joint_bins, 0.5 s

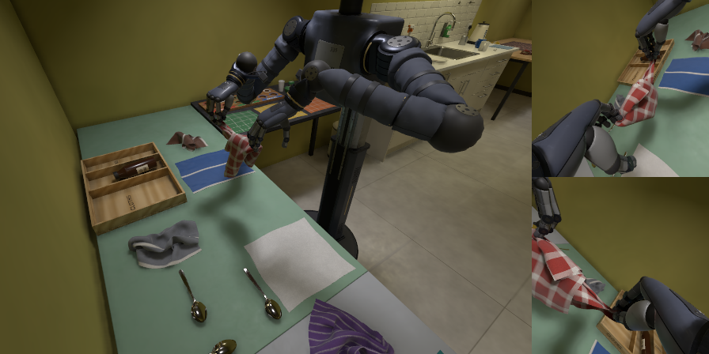R joints 31 25 -36 131 16 -91 36, 499 -90 333, 25 7 -97, 93 25 26, 0, tips 14 43 125, 20 52 126, 3 51 126, -12 47 122, -28 49 109. L joints 72 59 -71 133 60 -71 44, 448 146 348, 0 0 -100, -86 51 0, 68, tips 15 -6 124, 21 -88 126, 5 -89 126, -13 -88 122, -27 -89 109. Torso joints 849. Base. Camera 820 684 732, -44 -66 -61, -84 54 2

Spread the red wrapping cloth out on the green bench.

128 128 128 128 128 128 128 0 128 128 128 128 128 128 128 128 128 128 128 128 128 128 128 129 136 131 128 135 131 121 170 128 128 128 129 129 128 127 130 128 128 128 128 128 128 128 128 128 128 128
